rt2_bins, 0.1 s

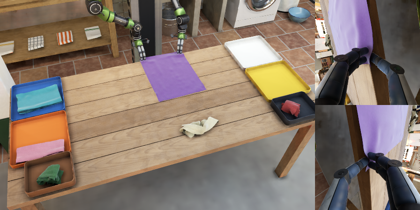R 211 -125 8, 79 3 -61, 61 2 79, 0, tips 0 -6 146, 12 8 148, -12 8 148. L 224 163 8, 70 -37 -61, -54 29 -79, 0, tips 0 10 146, 12 -6 147, -12 -8 148. Base. Camera 1872 -564 1393, -64 21 -74, 32 95 0

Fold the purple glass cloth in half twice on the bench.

0 128 128 128 128 128 128 255 128 128 128 128 128 128 128 128 128 128 128 128 128 128 128 255 128 128 128 128 128 128 128 128 128 128 128 128
